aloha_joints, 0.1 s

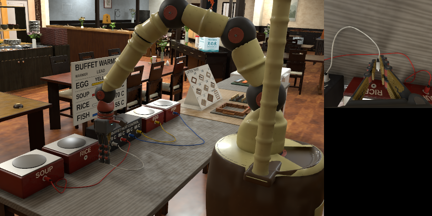R joints -13 29 35 81 0 35 0, 620 140 71, 0 0 -100, -23 97 0, 12. Torso joints 330. Base. Camera -246 1110 674, 51 -81 -28, -84 -54 4
[-0.231, 0.515, 0.603, 1.410, 0.004, 0.612, -0.007, 0.09, 0.330, 0.000, 0.000, 0.000]

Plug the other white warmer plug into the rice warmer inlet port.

[-0.226, 0.581, 0.575, 1.336, -0.006, 0.640, 0.111, 0.00, 0.330, 0.000, 0.000, 0.000]
